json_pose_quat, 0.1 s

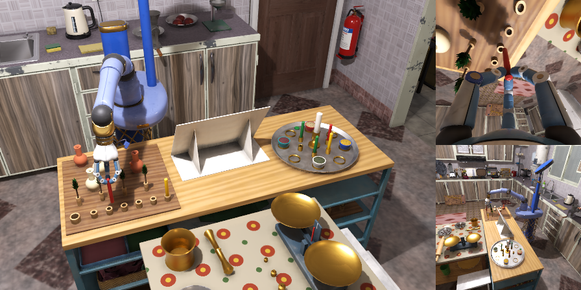R 715 -178 172, 21 -10 -97, 97 -5 22, 9, tips 0 -13 146, 11 6 146, -10 6 146. Base. Camera 1935 -182 1176, -76 27 -59, 34 94 0
{"arm": {"position": [0.715, -0.178, 0.172], "rotation": [0.110, 0.723, 0.681, 0.044], "gripper": 0.009, "thumb": [0.000, -0.013, 0.146], "index": [0.011, 0.006, 0.146], "middle": [-0.010, 0.006, 0.146]}, "base": [0.000, 0.000, 0.000]}

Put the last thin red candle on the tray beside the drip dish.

{"arm": {"position": [0.707, -0.134, 0.204], "rotation": [0.102, 0.686, 0.719, 0.042], "gripper": 0.000, "thumb": [0.000, -0.006, 0.143], "index": [0.001, 0.001, 0.140], "middle": [-0.001, 0.000, 0.141]}}
